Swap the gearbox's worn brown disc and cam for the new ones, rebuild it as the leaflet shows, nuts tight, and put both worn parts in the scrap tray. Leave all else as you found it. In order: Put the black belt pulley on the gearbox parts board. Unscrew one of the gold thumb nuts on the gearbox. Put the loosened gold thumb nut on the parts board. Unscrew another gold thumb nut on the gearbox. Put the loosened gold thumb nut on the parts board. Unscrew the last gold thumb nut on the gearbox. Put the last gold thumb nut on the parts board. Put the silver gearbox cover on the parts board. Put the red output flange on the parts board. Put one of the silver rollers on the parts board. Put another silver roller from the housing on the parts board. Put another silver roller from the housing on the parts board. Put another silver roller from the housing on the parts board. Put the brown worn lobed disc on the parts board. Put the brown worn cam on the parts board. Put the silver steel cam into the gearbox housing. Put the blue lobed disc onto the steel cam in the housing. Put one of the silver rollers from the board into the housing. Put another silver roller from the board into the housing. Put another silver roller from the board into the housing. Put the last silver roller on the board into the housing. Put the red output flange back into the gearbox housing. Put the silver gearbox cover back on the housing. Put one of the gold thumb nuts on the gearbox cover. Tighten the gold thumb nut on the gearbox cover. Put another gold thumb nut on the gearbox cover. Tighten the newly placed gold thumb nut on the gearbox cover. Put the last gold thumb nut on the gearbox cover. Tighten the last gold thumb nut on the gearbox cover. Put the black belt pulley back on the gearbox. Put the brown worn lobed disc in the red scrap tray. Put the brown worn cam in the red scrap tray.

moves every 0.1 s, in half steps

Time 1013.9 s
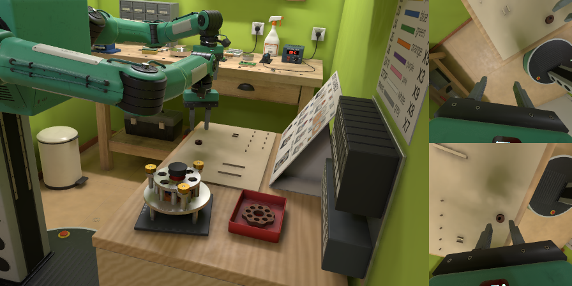C523 R494609526500600500402500480038e461551438 L499580586500600500415500447060e439549652

R495540504
R496528501
R497514499
R499502498
hold
hold
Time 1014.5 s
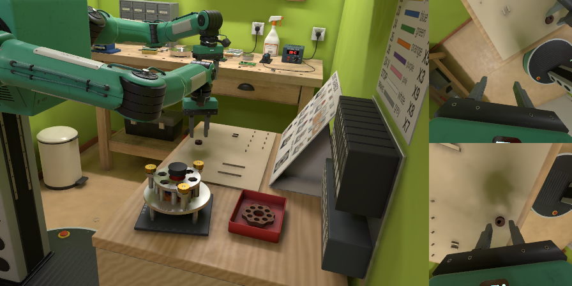C523 R494614526500600500402500480038e461554439 L499580586500600500415500447060e439549652

hold
R497498499
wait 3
R497506499
R498514501
R500516500
R500516500
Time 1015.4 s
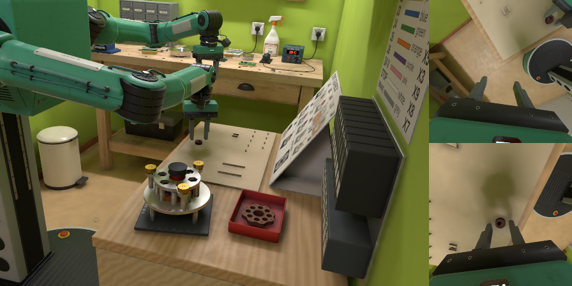C523 R494617526500600500402500480038e460556440 L499580586500600500415500447060e439549652

R497518499
R497516499
R497508499
hold
hold
hold
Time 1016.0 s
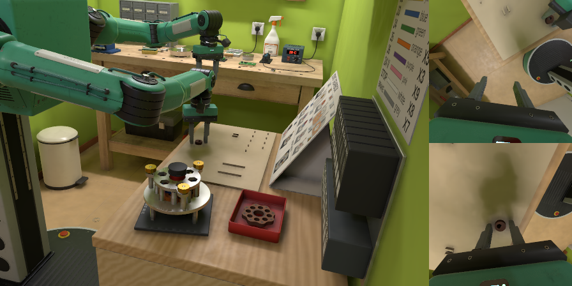C523 R494620527500600500402500480038e460557440 L499580586500600500415500447060e439549652

R499498496500500500496
hold
R497498499500500500496
hold
R497498499500500500496
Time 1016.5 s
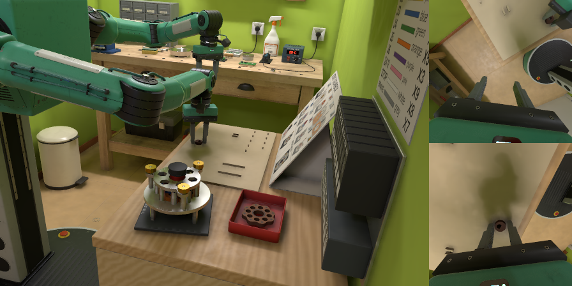C523 R494620526500600500402500480027e460557440 L499580586500600500415500447060e439549652

hold
R497498499500500500496
hold
R497498499502500499496
hold
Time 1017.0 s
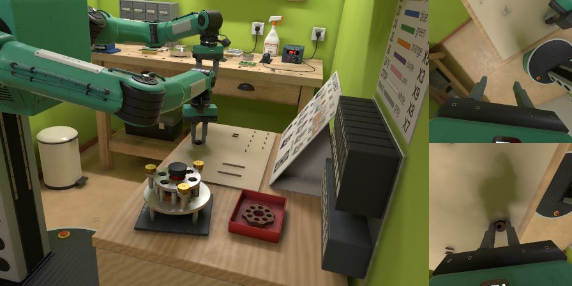C523 R494620526500600500402500480024e460557440 L499580586500600500415500447060e439549652

hold
hold
R498480501
R499460498
R506440485
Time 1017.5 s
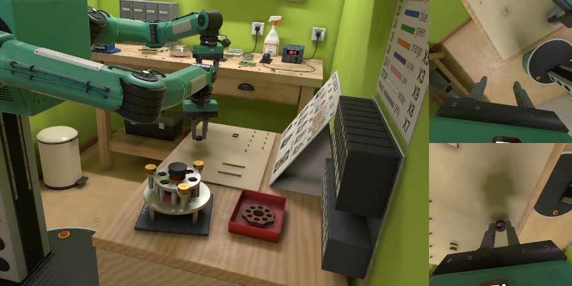C523 R495615526500600501402500480024e460555439 L499580586500600500415500447060e439549652

R513430468
R520430453e502470470
R525440443498500501500
R529454435498504501500
R531468428499508498500
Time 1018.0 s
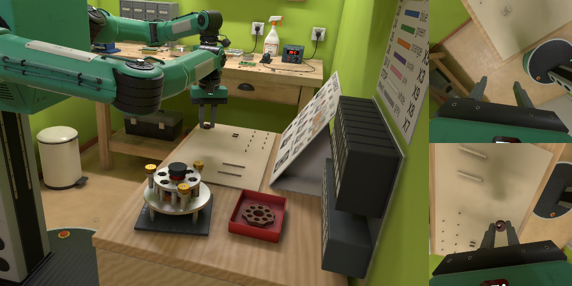C523 R501600512500600500402500482024e461547430 L499580586500600500415500447060e439548652

R533482422500510500500
R532492420500512500500
R532496418500512500500
R532498418500512500500
R532498420500512500500
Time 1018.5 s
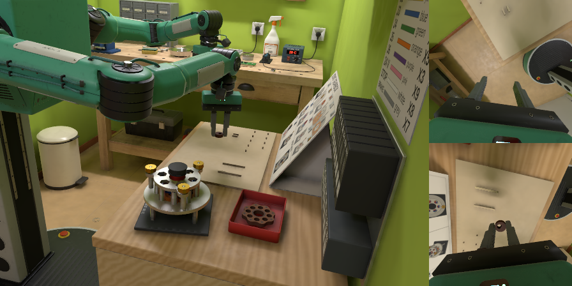C523 R510599491500600500400500492024e458546415 L499580586500600500415500447060e439548652

R530498420499512498500
R530496420499512498500
R532496418500512500500
R532496418500514500500
R530496420500512500500
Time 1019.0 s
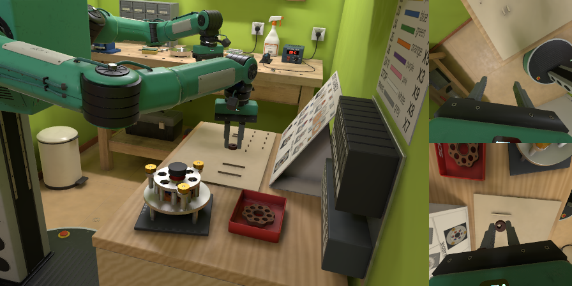C523 R519599470500600500400500504024e454545404 L499580586500600500415500447060e439548652

R530496420500512500500
R528496421500512500500
R525498418499512498500
R520498415497512499500
R513500413500512500500
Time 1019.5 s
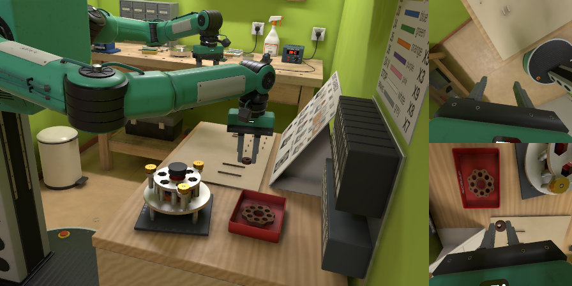C523 R526598449500600500401500515024e450544396 L499580586500600500415500447060e439548652

R509500413500512500500
R504500412500512500500
R502498413500512500500
R502500413500512500500
R503502415499512498500
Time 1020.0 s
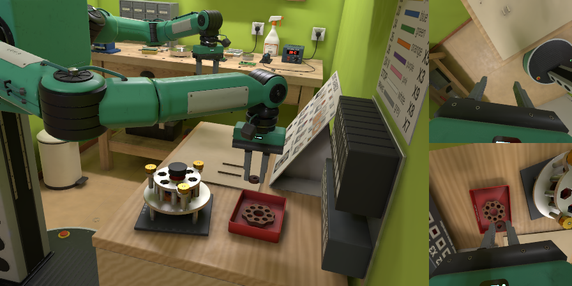C523 R528599426500600500403500526024e444543386 L499580586500600500415500447060e439548652

R500516418499510498500
R499530427500508500500
R497544448
R499550471
R498542488
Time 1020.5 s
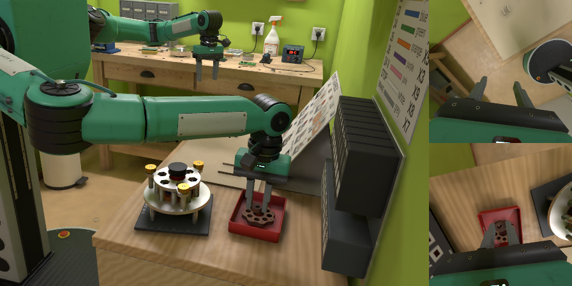C523 R528609412500600500405500530024e440547382 L499580586500600500415500447060e439548652

R497530497
hold
R497504499
R497498499
hold
hold
R497498499
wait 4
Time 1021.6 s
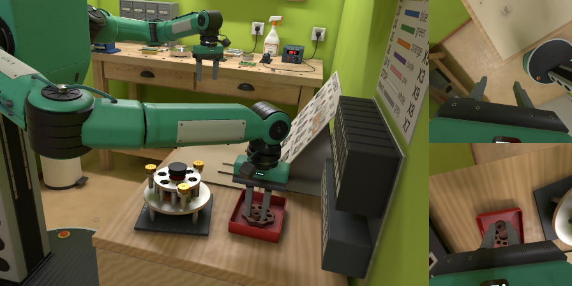C523 R528612412500600500405500530024e440549382 L499580586500600500415500447060e439548652

R497502499
R497506499
R497508499
R497506499
R497506499
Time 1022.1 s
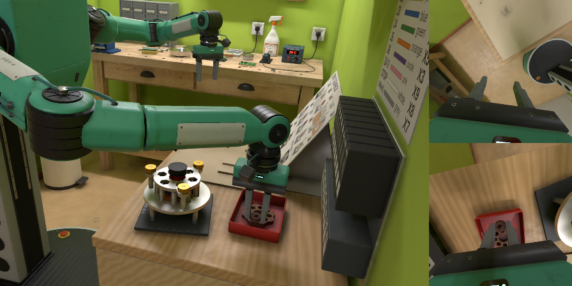C523 R528614412500600500405500530024e440550382 L499580586500600500415500447060e439548652

R497508499
R497508499
R497506499
R497506499
R498506501
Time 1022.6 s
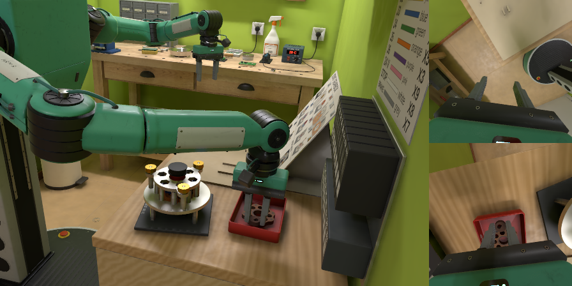C523 R528616412500600500405500530024e440551382 L499580586500600500415500447060e439548652

R498506501
R497506499
R497508499
R497508499
R497508499
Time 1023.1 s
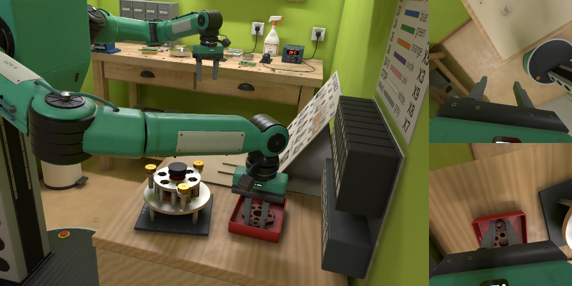C523 R528619412500600500405500530024e440552383 L499580586500600500415500447060e439548652

R497508499
R497506499
R498506501
R498506501
R497508499
